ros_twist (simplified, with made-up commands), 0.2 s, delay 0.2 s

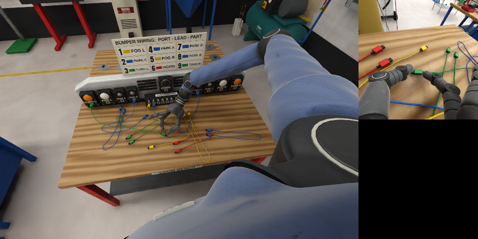R 642 -253 917, -30 73 -61, 83 52 21, 76, tips 0 -24 176, 15 126 155, -15 23 178. Base. Head -30 53. Camera 122 -47 1753, 52 -30 -80, -51 -86 0

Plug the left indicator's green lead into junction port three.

twist: {linear: {x: 0.000, y: 0.000, z: 0.000}, angular: {x: 0.00, y: 0.00, z: 0.00}}
gripper: {position: 0.076}
thumb: {thumb_x: 0.000, thumb_y: 0.000, thumb_z: 0.000}
index: {index_x: 0.000, index_y: 0.000, index_z: 0.000}
middle: {middle_x: 0.000, middle_y: 0.000, middle_z: 0.000}
cmd_vel: {linear: {x: 0.000, y: 0.000}, angular: {z: 0.00}}
head: {pan: 0.00, tilt: 0.00}
